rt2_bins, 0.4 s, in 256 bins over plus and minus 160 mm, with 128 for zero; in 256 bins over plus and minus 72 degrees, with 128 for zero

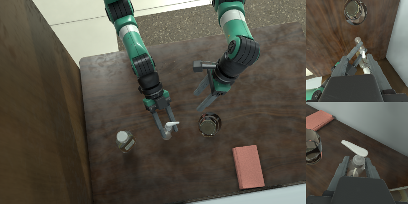R 594 -64 108, 78 20 -59, 36 -92 17, 35. L 544 38 249, 17 -42 -89, 98 -4 21, 44. Camera 829 -91 1245, -29 -1 -96, 16 99 -6

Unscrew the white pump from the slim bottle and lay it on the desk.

0 130 122 116 131 130 128 175 128 128 128 128 128 128 115
